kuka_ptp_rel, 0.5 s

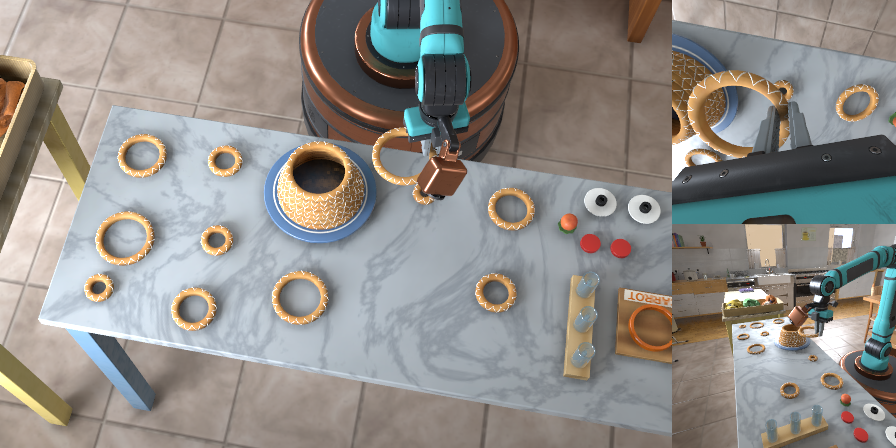R joints -20 -1 106 1 74 -11, 608 197 148, 0 1 -100, -51 86 1, 13. Camera 1485 315 1620, -41 -15 -90, -33 94 -1

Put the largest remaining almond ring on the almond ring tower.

PTP_REL {A1 9.44, A2 2.42, A3 -2.59, A4 -0.14, A5 0.33, A6 2.35}
GRIP(8.6)
